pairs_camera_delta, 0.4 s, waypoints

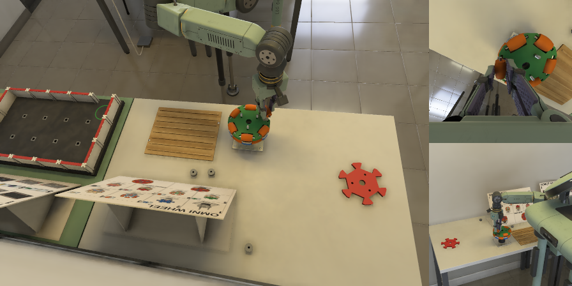R 166 -110 831, 11 47 88, -93 36 -7, 22. Base. Camera 838, -12 -47 -88

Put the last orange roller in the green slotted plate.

position x=+2 y=+4 z=+11 rotation rx=-0.2 ry=+0.2 rz=-0.1 grip=-22 | base forward=+0 left=+0 turn_left=+0.0
